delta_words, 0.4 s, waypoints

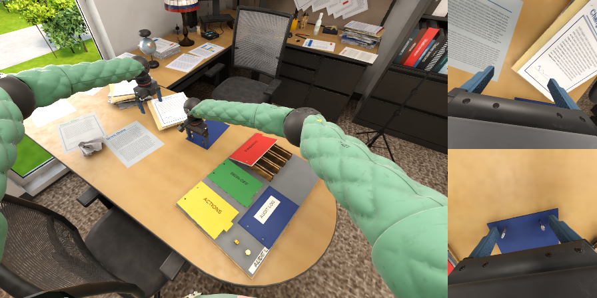R -135 762 736, 0 100 0, -84 0 54, 102. L -372 632 859, 0 100 0, 54 0 84, 110. Base. Head 2 48. Camera 783, 0 75 66, 100 0 0

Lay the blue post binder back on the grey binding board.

R right 0 close 36 L right 0 B500500500 E498495
